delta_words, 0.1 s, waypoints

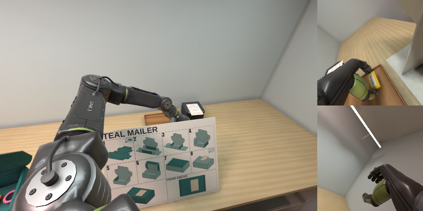R 506 219 -94, 14 43 89, 7 -90 42, 44, tips 14 17 124, 21 77 125, 4 77 125, -12 77 122, -27 80 109. L 128 556 511, 1 100 -7, -98 0 -17, 50, tips 15 -14 124, 23 -79 125, 7 -79 125, -10 -43 56, -22 -42 51. Base. Head 49 36. Camera 1457, 0 58 81, 100 0 0

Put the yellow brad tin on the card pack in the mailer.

R near 1 tipaway 0 open 1t500500500i500500500m500500500l500499500 L left 7 up 15 away 13 close 15t501486498i499507499m500508499r500500500l500500500 B500500500 E497500
